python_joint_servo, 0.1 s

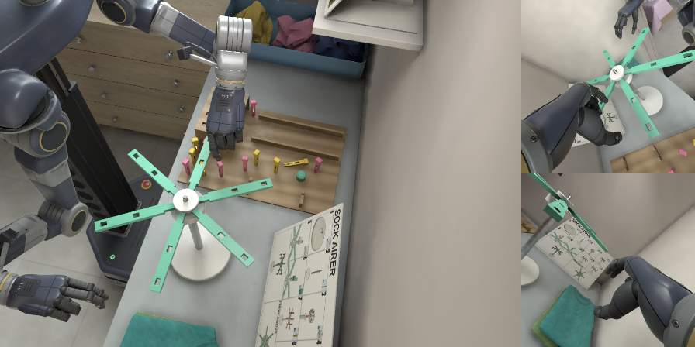R joints 105 18 -10 109 85 -108 -65, 255 -476 1048, 59 -2 -81, 79 21 57, 70, tips 15 4 125, 24 89 126, 6 89 125, -10 40 66, -21 39 60. L joints -2 70 -36 87 68 -102 -19, 431 -84 1156, 6 0 -100, -4 100 0, 46, tips 15 -5 124, 15 -88 126, 6 -43 74, -10 -40 66, -21 -39 59. Torso joints 627. Base. Camera 623 -575 1893, -10 50 -86, 97 25 3
right.servo_j([1.839, 0.317, -0.179, 1.902, 1.486, -1.887, -1.129])
right.gripper.move(0.070)
right.move_thumb(0.015, 0.004, 0.125)
right.move_index(0.024, 0.089, 0.126)
right.move_middle(0.006, 0.089, 0.125)
right.move_ring(-0.010, 0.040, 0.066)
right.move_little(-0.021, 0.039, 0.060)
left.servo_j([-0.036, 1.225, -0.631, 1.523, 1.186, -1.777, -0.329])
left.gripper.move(0.046)
left.move_thumb(0.015, -0.005, 0.124)
left.move_index(0.015, -0.088, 0.126)
left.move_middle(0.006, -0.043, 0.074)
left.move_ring(-0.010, -0.040, 0.066)
left.move_little(-0.021, -0.039, 0.059)
torso.move(0.627)
base.move(0.000, 0.000, 0.000)

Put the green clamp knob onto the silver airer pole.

right.servo_j([1.839, 0.318, -0.179, 1.904, 1.486, -1.887, -1.127])
right.gripper.move(0.071)
right.move_ring(-0.010, 0.041, 0.066)
left.servo_j([0.110, 1.189, -0.669, 1.586, 1.249, -1.779, -0.394])
left.move_thumb(0.015, -0.006, 0.124)
